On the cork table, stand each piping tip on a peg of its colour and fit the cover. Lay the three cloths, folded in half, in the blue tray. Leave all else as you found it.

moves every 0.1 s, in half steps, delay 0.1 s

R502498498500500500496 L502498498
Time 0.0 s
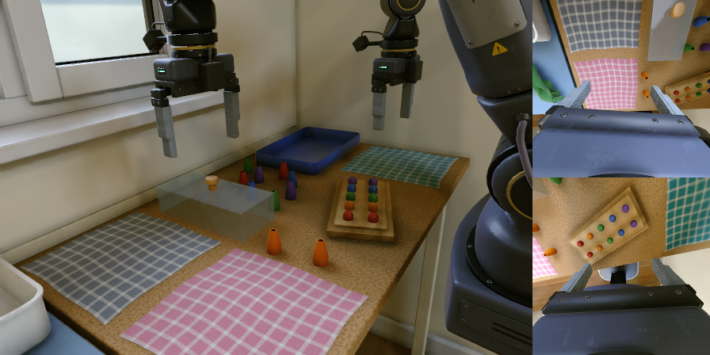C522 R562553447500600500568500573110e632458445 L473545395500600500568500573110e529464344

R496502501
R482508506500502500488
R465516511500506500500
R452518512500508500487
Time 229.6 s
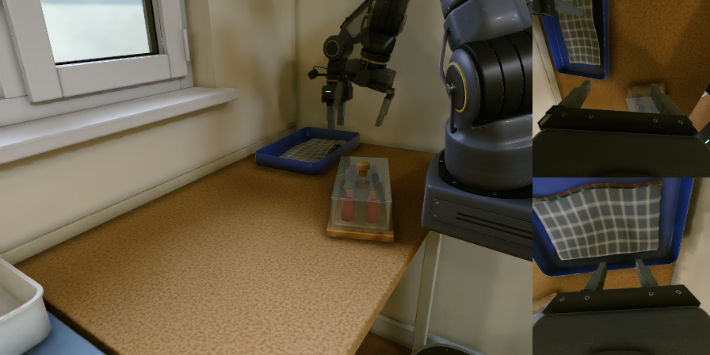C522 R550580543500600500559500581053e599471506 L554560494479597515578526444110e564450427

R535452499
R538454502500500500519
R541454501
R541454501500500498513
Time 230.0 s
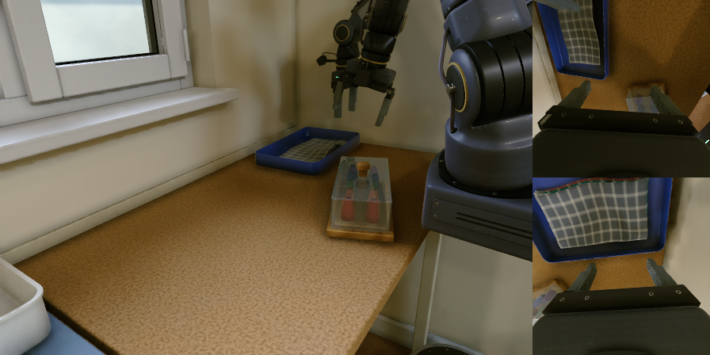C522 R557570544499600500558500581092e606463504 L554560494479597515578526444110e564450427

R537460500
R531468500500500498505
R523476499
R517482498
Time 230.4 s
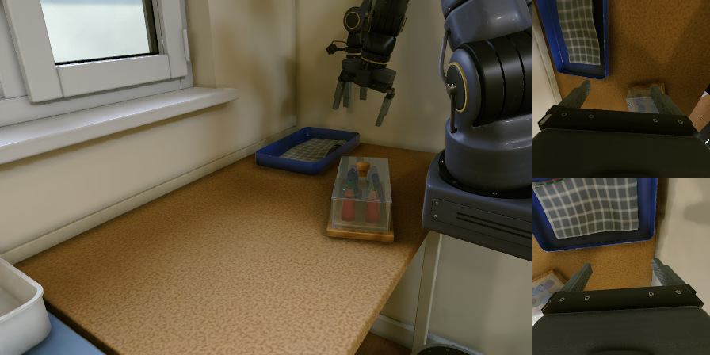C522 R565562544500600500558500581110e613458502 L554560494479597515578526444110e564450427

hold
hold
R500498498
hold
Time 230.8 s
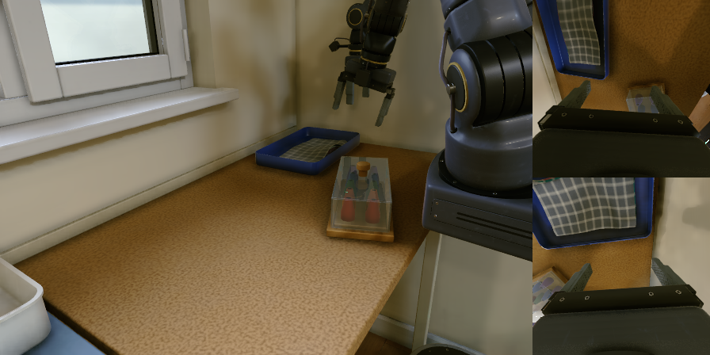C522 R567560544500600500558500581110e615456502 L554560494479597515578526444110e564450427

hold
hold
hold
hold
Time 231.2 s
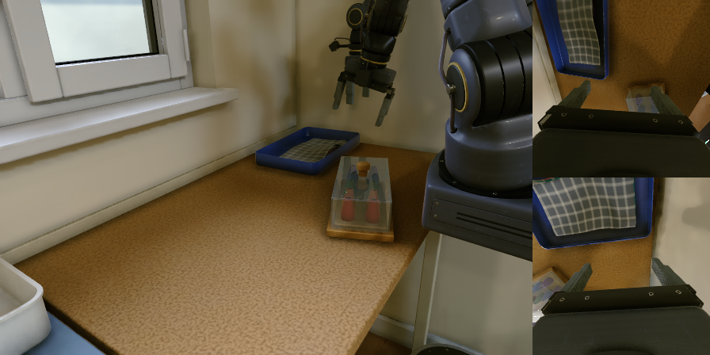C522 R567559544500600500558500581110e615456502 L554560494479597515578526444110e564450427

hold
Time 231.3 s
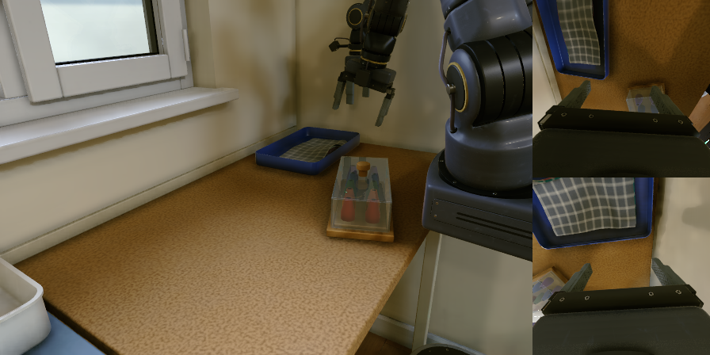C522 R567559544500600500558500581110e615456502 L554560494479597515578526444110e564450427

hold
hold
hold
hold
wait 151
done
